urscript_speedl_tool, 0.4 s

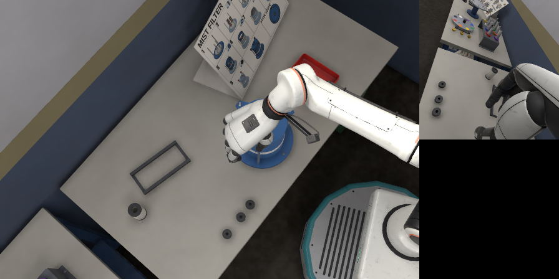R -2 1191 355, -1 100 -1, -91 -1 -41, 25, tips 21 34 177, 22 99 178, 9 62 105, -14 57 94, -30 55 85. Camera 2308, -9 95 31, 100 9 0

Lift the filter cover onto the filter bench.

speedl(in_tool([-0.132, -0.138, -0.003, 0.00, 0.00, 0.06]), a=5)
rq_move(208)
set_thumb([0.000, 0.000, 0.000])
set_index([0.000, 0.000, 0.000])
set_middle([0.000, 0.000, 0.000])
set_ring([0.000, 0.000, 0.000])
set_little([0.000, 0.000, 0.000])
